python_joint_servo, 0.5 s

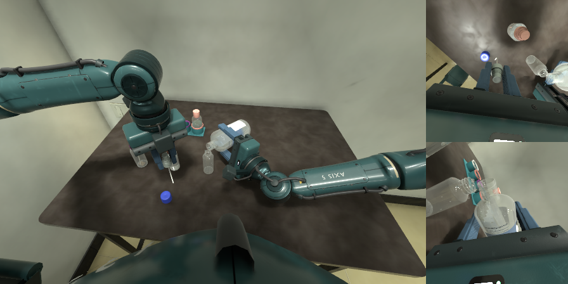R joints 79 35 -116 120 -41 -55 -144, 476 14 95, 77 64 -3, 12 -10 99, 64. L joints 93 45 -84 125 96 -95 118, 353 142 123, 0 0 -100, 61 -79 0, 22. Torso joints 268. Base. Head 5 45. Camera 111 7 441, 70 6 -71, 9 -100 0
right.servo_j([1.374, 0.611, -2.030, 2.088, -0.709, -0.961, -2.520])
right.gripper.move(0.064)
left.servo_j([1.627, 0.779, -1.468, 2.179, 1.684, -1.666, 2.063])
left.gripper.move(0.022)
torso.move(0.268)
base.move(0.000, 0.000, 0.000)
head.move(0.088, 0.786)

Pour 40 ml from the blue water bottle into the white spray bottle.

right.servo_j([1.375, 0.611, -2.030, 2.088, -0.710, -0.962, -2.523])
right.gripper.move(0.054)
left.gripper.move(0.000)
